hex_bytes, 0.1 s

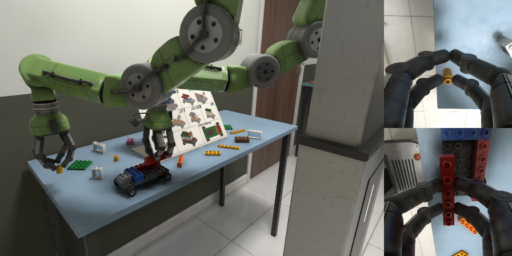R -104 319 709, 0 100 0, -68 0 73, 9, tips 19 -12 145, 18 12 145, -18 13 145, -18 -13 146. L -389 313 639, 0 100 0, 72 0 69, 0, tips 19 8 145, 18 -5 144, -18 -14 146, -18 13 146. Base. Camera 413, 0 31 95, 100 0 0

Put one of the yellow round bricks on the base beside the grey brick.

80B802856800800800FFF800800800800800800800800800800800800800800800800800800FFF800800800800800800800800800800800800800800800
